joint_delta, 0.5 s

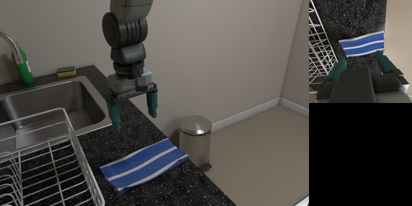R joints -1 43 4 104 -5 34 6, 484 7 1061, 0 0 -100, 5 -100 0, 93. Camera 12 192 1383, 78 -40 -49, -48 -87 -5

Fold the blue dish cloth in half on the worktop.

done
